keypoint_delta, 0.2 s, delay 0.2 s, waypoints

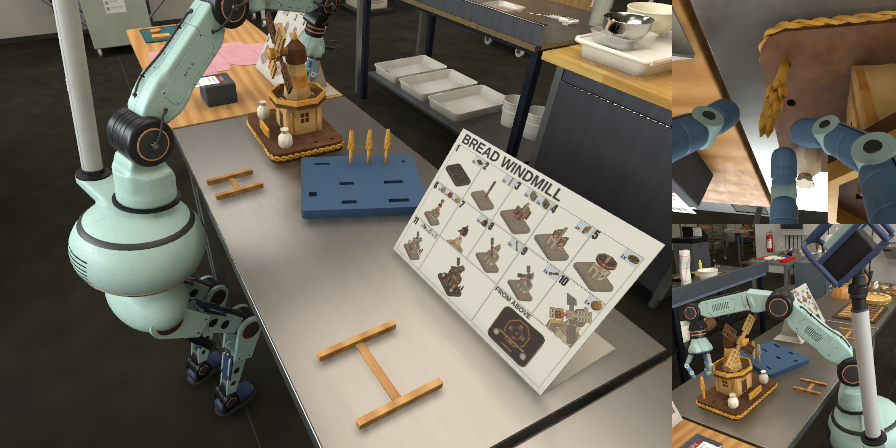R -109 550 1480, -28 96 7, -21 1 -98, 30, tips 0 -41 147, 12 7 146, -12 7 147. Base. Camera 690, 0 61 79, 100 0 0

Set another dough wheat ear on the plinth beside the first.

R581446417496504482580512490t500500500i500500501m500500501 B500500500
